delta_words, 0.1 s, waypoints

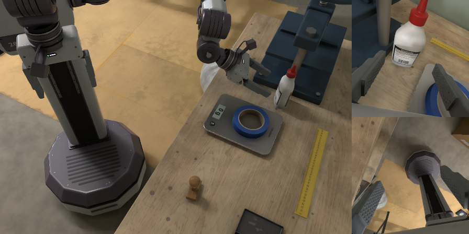R -242 531 479, 0 100 0, -96 0 -29, 104. L 292 761 699, 86 49 -17, -17 -4 -98, 86. Camera 854, 0 80 59, 100 0 0

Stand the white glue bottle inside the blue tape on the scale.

R near 1 tipaway 0 L right 7 up 2 away 6 tipaway 1 tipright 4 open 2
